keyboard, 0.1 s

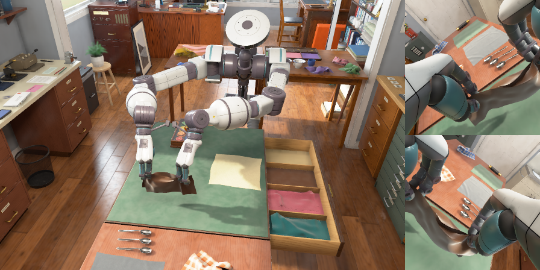R -230 881 1041, -1 100 -3, -3 -3 -100, 0, tips 19 51 152, 25 70 154, 6 68 154. L -73 882 1017, -1 100 -3, 24 3 97, 0, tips 23 -51 151, 32 -70 154, 7 -71 154. Base. Camera 1849, 0 55 84, 100 0 0

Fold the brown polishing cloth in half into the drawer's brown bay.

R> a1 r3 L> r3
